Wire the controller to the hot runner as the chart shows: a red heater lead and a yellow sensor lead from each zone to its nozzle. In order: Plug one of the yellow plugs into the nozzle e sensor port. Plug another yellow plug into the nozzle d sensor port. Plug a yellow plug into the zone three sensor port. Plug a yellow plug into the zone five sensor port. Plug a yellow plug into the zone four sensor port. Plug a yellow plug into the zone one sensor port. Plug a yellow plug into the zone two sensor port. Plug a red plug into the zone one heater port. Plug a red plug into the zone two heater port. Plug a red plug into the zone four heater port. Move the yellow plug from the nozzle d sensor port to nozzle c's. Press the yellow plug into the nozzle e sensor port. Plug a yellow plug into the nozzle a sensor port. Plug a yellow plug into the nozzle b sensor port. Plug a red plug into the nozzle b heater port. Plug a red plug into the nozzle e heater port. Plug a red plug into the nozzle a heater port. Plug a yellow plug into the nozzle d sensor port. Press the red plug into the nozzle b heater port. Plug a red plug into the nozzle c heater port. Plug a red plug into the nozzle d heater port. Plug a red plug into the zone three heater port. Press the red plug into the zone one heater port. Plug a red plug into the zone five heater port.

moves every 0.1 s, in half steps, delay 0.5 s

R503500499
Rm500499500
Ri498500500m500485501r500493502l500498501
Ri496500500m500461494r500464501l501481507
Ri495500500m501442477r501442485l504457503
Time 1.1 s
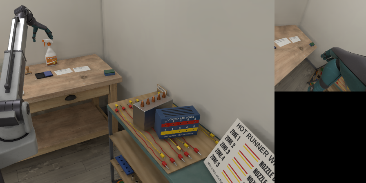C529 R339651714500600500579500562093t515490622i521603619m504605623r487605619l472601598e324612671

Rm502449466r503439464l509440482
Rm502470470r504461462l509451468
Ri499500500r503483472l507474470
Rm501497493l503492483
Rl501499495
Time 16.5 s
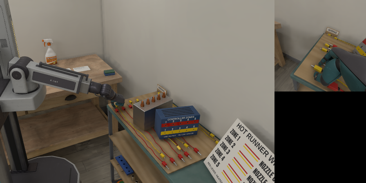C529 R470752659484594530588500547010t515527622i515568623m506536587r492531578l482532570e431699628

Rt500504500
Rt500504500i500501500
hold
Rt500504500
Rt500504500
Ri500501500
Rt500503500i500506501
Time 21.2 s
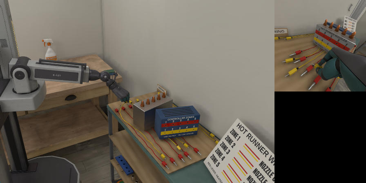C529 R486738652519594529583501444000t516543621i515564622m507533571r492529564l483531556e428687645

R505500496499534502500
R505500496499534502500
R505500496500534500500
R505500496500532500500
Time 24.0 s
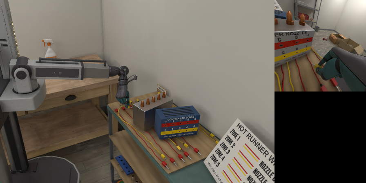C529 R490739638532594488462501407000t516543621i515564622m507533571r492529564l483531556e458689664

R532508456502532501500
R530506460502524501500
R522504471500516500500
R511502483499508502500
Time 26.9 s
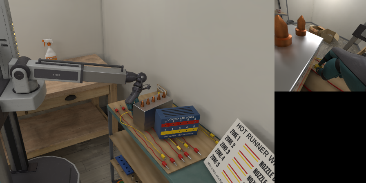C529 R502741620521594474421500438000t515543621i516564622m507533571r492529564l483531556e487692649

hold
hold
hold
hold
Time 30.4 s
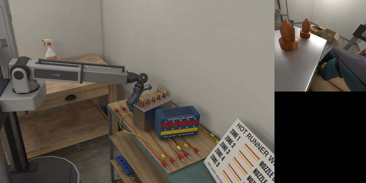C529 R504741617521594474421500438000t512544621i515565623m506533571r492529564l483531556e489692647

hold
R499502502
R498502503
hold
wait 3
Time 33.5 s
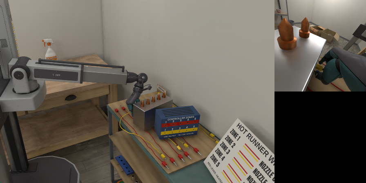C529 R503741618521594474421500438009t514530621i516574623m507533576r492528569l483531560e488692647

R499496502i500497500r500500501l500501502
R496480507
R491466513500498500500
R488470521500488500500
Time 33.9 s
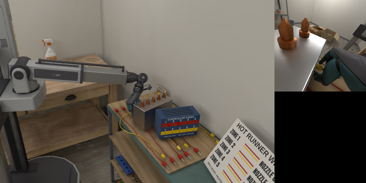C529 R503741618521594474421500438012t515527622i515572623m507535585r491531576l482531568e488692647

R485478526500478500500
R484486530498474499500
R486492532498472499500
R488496525500478500500
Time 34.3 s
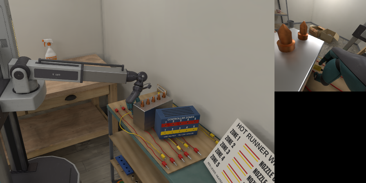C529 R503738619521594474421501438011t515527622i515569623m507536586r491531579l482532570e488690648

R492498519500486500500
R497500508500494500500
R500500500500498500500
R501500498
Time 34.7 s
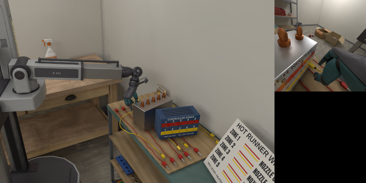C529 R499734625525594477433500426011t515527622i515569623m507536586r491531579l482532570e480685654

hold
R502500501500498500500
R501500506500490500500
R498502513500482500500
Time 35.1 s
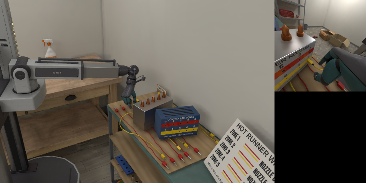C529 R498734629527594480440500420011t515527622i515569623m507536586r491531579l482532570e474685658

R498502521500474500500
R499500526500466500500
R499500526500464500500
R499500526500464500500
R499500526500464500500
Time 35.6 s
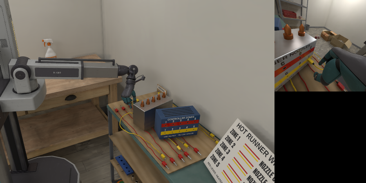C529 R498734630529594481444500417011t515527622i515569623m507536586r491531579l482532570e473685658

R498500525500464500500
R498500525501464498500
R500502524501464498500
R500502522502466501500
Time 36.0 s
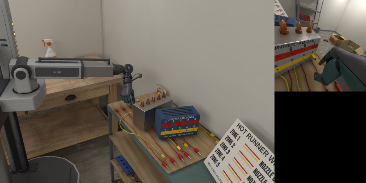C529 R498734636532594489467500406011t515527622i515569623m507536586r491531579l482532570e465685662

R500500522502466501500
R499500523500464500500
R499502523501464498500
R500502522501464498500
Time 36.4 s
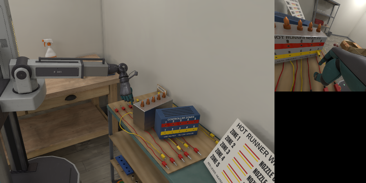C529 R497734642534594498494500400011t515527622i515569623m507536586r491531579l482532570e456685664

R499502519500464500500
R499500519500464500500
R501500520500464500500
R502502518503464499500
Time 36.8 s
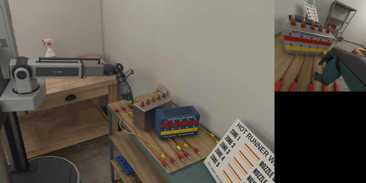C529 R497734648533594507521500402011t515527622i515569623m507536586r491531579l482532570e449685664

R500502517503464499500
R499502516500464500500
R500502517500464500500
R502500516503464499500
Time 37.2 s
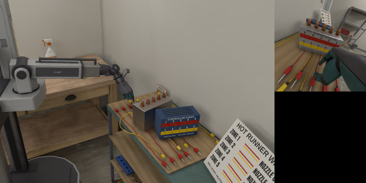C529 R497734653530594515547500412011t515527622i515569623m507536586r491531579l482532570e443685661

R500500514503464499500
R500502514500464500500
R500502514500464500500
R500504514502464501500
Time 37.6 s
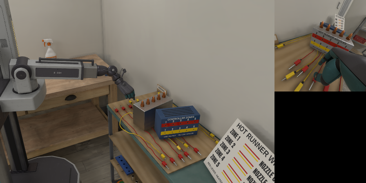C529 R496735658524594523569500428011t515527622i515569623m507536586r491531579l482532570e439685658

R501504513502464501500
R501506513502464501500
R499508512502464501500
R499508512500464500500
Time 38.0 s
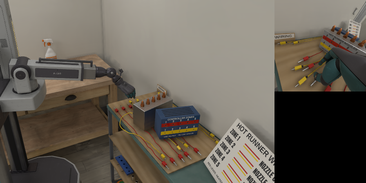C529 R496735662517594529586500450011t515527622i515569623m507536586r491531579l482532570e438686653

R501508513500464500500
R501510513502464501500
R500510514502464501500
R501510513503464499500
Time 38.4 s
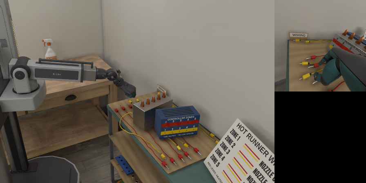C529 R495736665508594533597500475011t515527622i515569623m507536586r491531579l482532570e439686648

R500512510502464501500
R500512510500464500500
R499512512500464500500
R500512510502464501500
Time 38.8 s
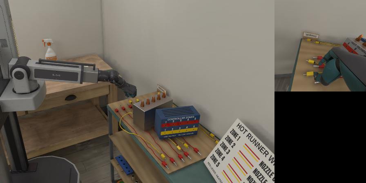C529 R495738668499594533600500503011t515527622i515569623m507536586r491531579l482532570e443688644

R500512507502466501500
R501510506500474500500
R501506503500482500500
hold
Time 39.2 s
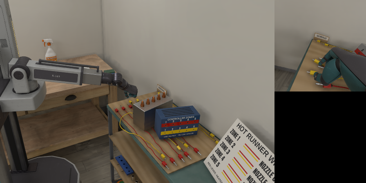C529 R494740671490594532595500530011t515527622i515569623m507536586r491531579l482532570e449690641

hold
R500502500
R500508500
R501514498
